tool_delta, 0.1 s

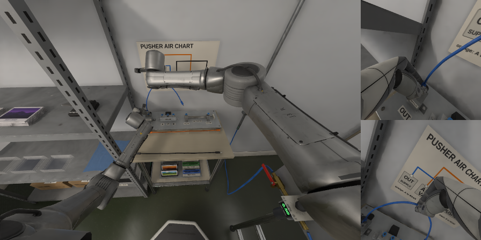R -122 344 673, 0 97 26, -1 -26 97, 0, tips 17 43 135, 18 56 136, 7 49 67, -11 46 60. L -243 568 666, 43 62 66, 84 0 -55, 0, tips 17 -39 134, 17 -62 135, 7 -49 68, -11 -46 60. Base. Head 3 44. Camera 668, 0 70 72, 100 0 0

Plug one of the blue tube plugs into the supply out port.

R500500499t501515496i502487496m500500500r500500500 L500500499500500500501t500501500i500499500m500500500r500500501 B500500500
